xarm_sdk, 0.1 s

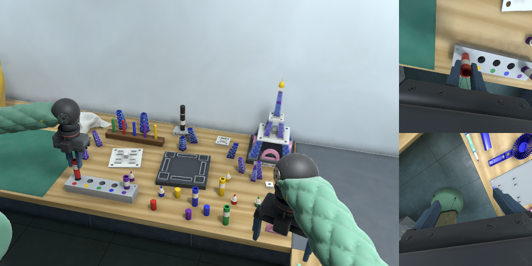R 537 -441 1049, 0 0 -100, 0 -100 0, 110. L 653 322 899, 0 0 -100, 28 -96 0, 20. Base. Camera -110 -560 1767, 74 39 -55, 48 -87 3
right.set_servo_cartesian([536.7, -441.2, 1049.0, -179.9, 0.1, 0.0])
right.set_gripper_position(850)
left.set_servo_cartesian([653.3, 322.3, 899.0, -180.0, -0.2, 16.1])
left.set_gripper_position(156)
base.move(0.0, 0.0, 0.0)

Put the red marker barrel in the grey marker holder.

right.set_servo_cartesian([536.6, -441.1, 1049.0, -179.9, 0.1, 0.0])
left.set_servo_cartesian([652.1, 322.4, 896.7, -180.0, -0.2, 16.1])
left.set_gripper_position(3)
base.move(-0.1, -0.2, 0.0)
